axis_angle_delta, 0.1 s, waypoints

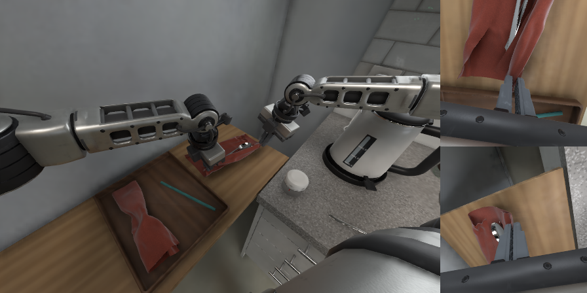R 440 -325 56, 21 15 -97, -94 -23 -24, 2. L 419 -113 52, 14 -7 -99, -96 -24 -12, 7. Base. Head -22 45. Camera 115 -31 444, 66 -27 -71, -37 -93 0

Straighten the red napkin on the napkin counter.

right position: -0.4 -0.2 0.0; rotation: -0.59 0.61 0.54 1.1; gripper: 0.0
left position: -0.5 -0.2 0.0; rotation: 0.16 -0.44 0.88 0.7; gripper: 0.8
base: 0.0 0.0 0.0
head: 0.1 0.0
